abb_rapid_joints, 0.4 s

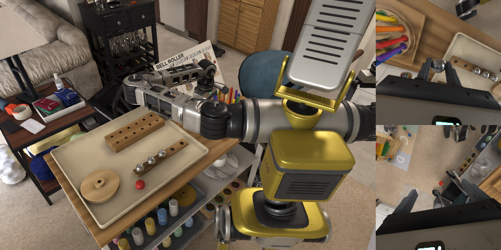R joints 44 85 -18 126 -77 113 -139, 298 -358 294, 0 0 -100, 0 100 0, 110. L joints 86 61 -90 120 -93 88 -66, 375 236 167, 0 0 -100, -82 58 0, 35. Torso joints 395. Base. Camera -483 281 858, 74 2 -67, 3 -100 0
T_ROB_R: MoveAbsJ [43.8,84.9,-18.4,126.1,-77.5,112.7,-138.7], vmax, fine, tool0;
T_ROB_R: g_MoveTo 110.0;
T_ROB_L: MoveAbsJ [85.7,61.0,-89.7,120.2,-93.3,88.2,-65.9], vmax, fine, tool0;
T_ROB_L: g_MoveTo 34.7;
Set_torso [394.7];
Set_base [0.0,0.0,0.0];

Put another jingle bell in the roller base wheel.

T_ROB_R: MoveAbsJ [43.9,84.7,-18.3,126.0,-77.4,112.9,-138.6], vmax, fine, tool0;
T_ROB_L: MoveAbsJ [90.4,43.8,-88.8,106.9,-89.3,91.3,-59.4], vmax, fine, tool0;
T_ROB_L: g_MoveTo 31.1;
Set_base [-0.1,0.0,0.0];
